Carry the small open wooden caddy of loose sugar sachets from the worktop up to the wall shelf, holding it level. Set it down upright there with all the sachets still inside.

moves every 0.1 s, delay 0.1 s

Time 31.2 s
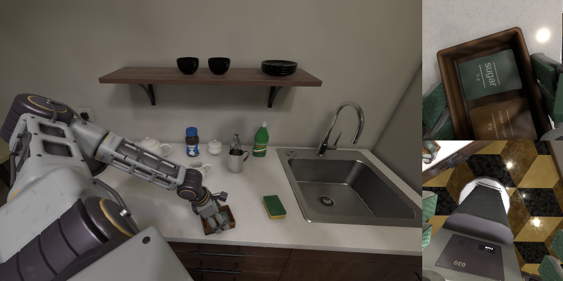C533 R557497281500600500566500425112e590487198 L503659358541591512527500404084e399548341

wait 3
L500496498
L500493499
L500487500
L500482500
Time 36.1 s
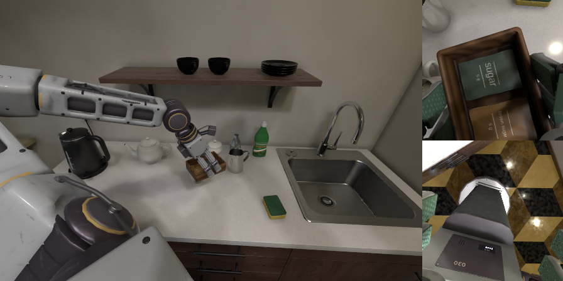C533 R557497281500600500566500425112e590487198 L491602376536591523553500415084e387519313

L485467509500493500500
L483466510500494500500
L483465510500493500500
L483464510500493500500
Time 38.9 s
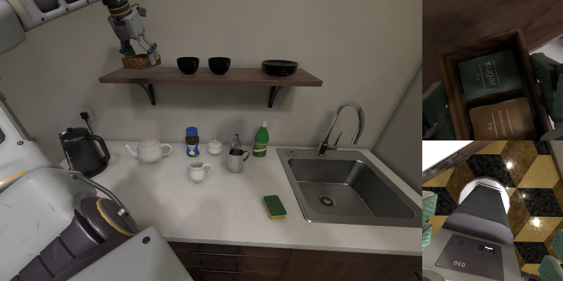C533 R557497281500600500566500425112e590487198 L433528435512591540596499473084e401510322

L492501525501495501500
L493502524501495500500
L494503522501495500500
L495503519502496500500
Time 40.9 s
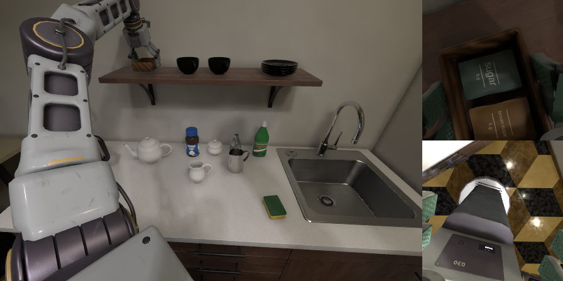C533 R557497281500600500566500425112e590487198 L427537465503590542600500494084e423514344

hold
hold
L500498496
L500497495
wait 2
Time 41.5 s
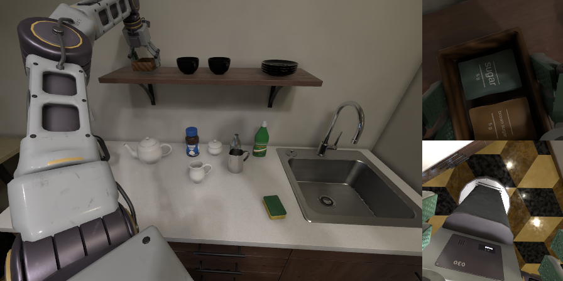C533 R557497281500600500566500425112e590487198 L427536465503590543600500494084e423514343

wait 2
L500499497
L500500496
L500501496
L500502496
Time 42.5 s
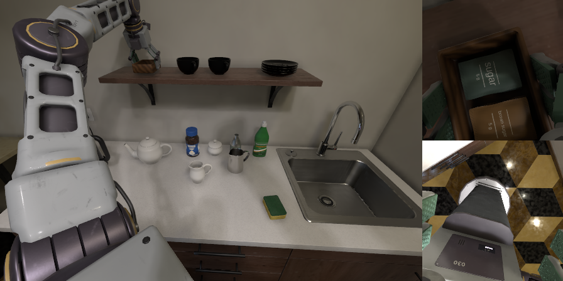C533 R557497281500600500566500425112e590487198 L427539465503591542600500494084e421515343

L500501497
L500500496
L499500496
L499500497
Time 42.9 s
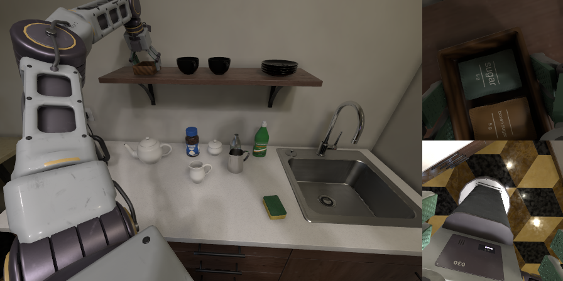C533 R557497281500600500566500425112e590487197 L427540465503590542600500494084e420515342

L500500497
L501500497
L500500496e504498502
L500500496
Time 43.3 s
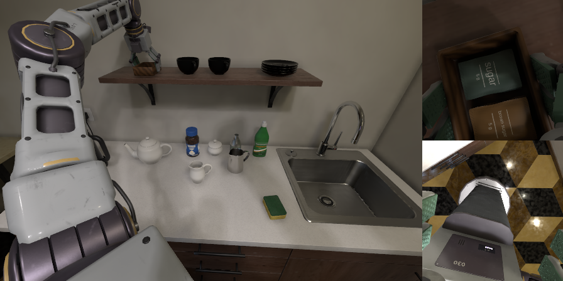C533 R557497281500600500566500425112e590487197 L427541465503591542600500494084e420515342

L500498497
hold
hold
hold
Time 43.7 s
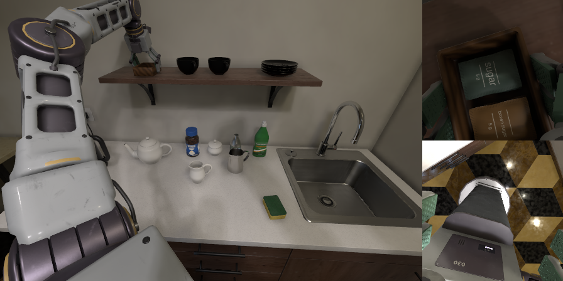C533 R557497281500600500566500425112e590487198 L427541465503591542600500494084e420515342

hold
hold
L500498497500500500514
L500498497500500500504
L500498497500500500513
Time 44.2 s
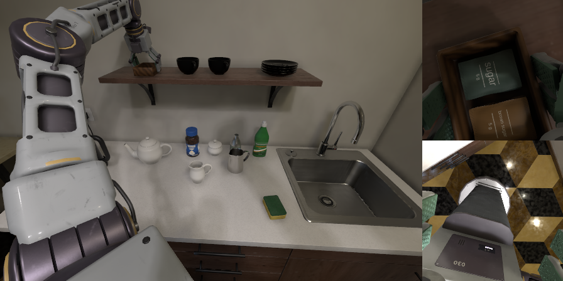C533 R557497281500600500566500425112e590487198 L427541465503591542600500494098e420515342

hold
hold
hold
L500498496500500500512
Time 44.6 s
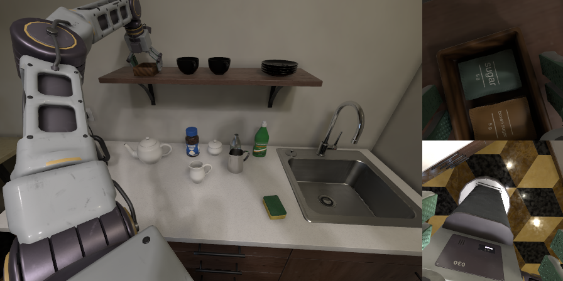C533 R557497281500600500566500425112e590487198 L427541465503591542600500494100e420515342

hold
L500498497
hold
hold
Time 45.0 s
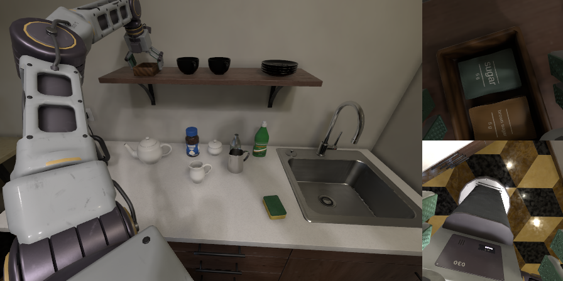C533 R557497281500600500566500425112e590487198 L427541465503591542600500494112e420515342

L500497496
L500495495
L499491494
L499489491
L499487488
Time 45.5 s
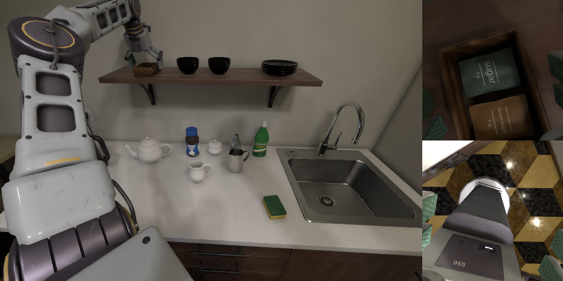C533 R557497281500600500566500425112e590487198 L427539463503591542600500494112e419513341

L499485486
L499483485
L499482483
L500481481
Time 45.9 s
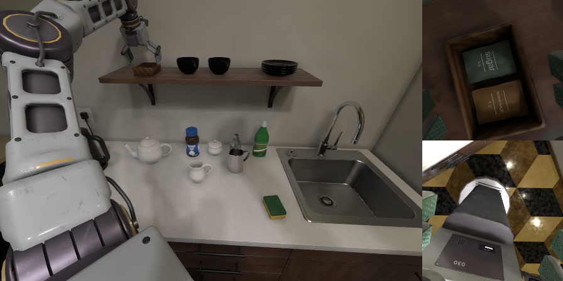C533 R557497281500600500566500425112e590487198 L426533459503591542600500494112e416511337

L500481479
L499482478
L498482476
L497483474
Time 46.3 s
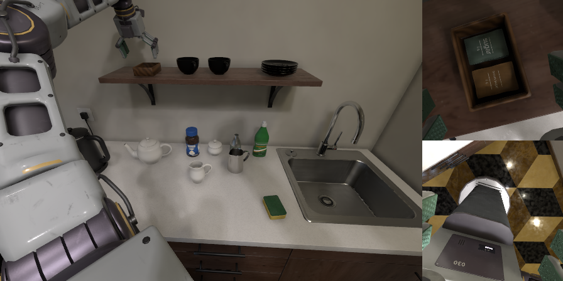C533 R557497281500600500566500425112e590487198 L426526450502591542600500494112e411508330

L498485472
L499487472
L499488473500500500500
L499490473
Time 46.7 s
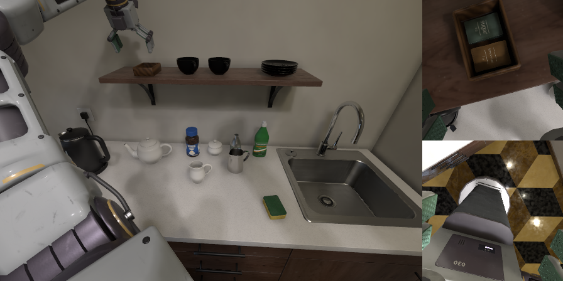C533 R557497281500600500566500425112e590487198 L425520439502590543600500494112e404506322

L499492474
L499493477
L499494479
L499495482
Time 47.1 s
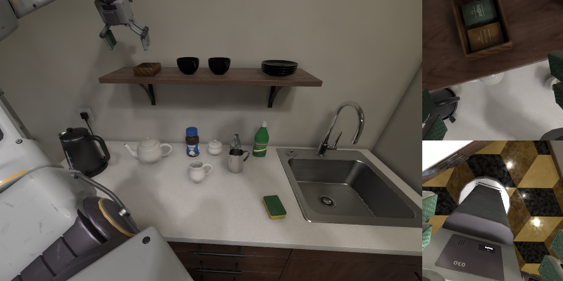C533 R557497281500600500566500425112e590487198 L425518430503590543600500494112e398507315

L500495486
L500496490
L500497493
hold
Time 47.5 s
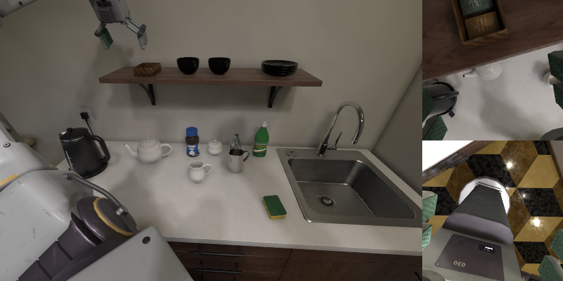C533 R557497281500600500566500425112e590487198 L424517425503590543600500494112e396507312

hold
hold
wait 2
L499498498
hold
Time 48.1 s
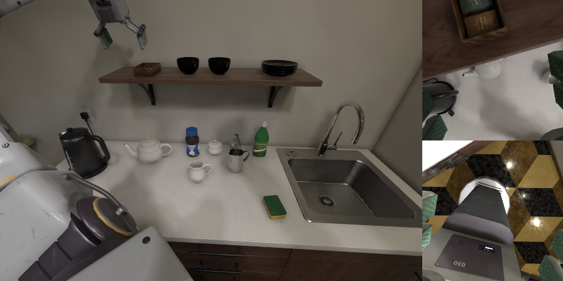C533 R557497281500600500566500425112e590487198 L424517425503591542600500494112e396507312

hold
hold
hold
L500498498
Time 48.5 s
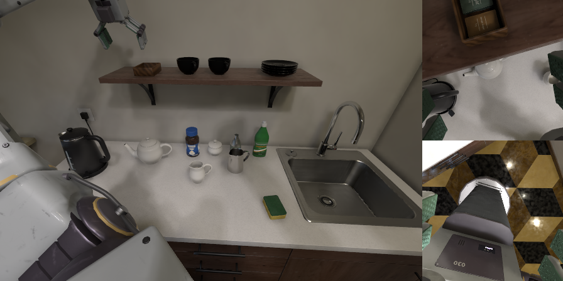C533 R557497281500600500566500425112e590487198 L424517425503591542600500494112e396507312

hold
L500498498
hold
hold
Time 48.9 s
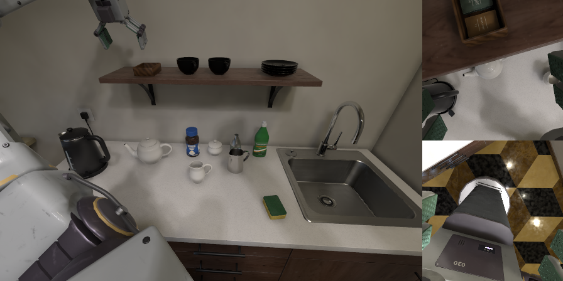C533 R557497281500600500566500425112e590487198 L424517425503591542600500494112e396507312

done
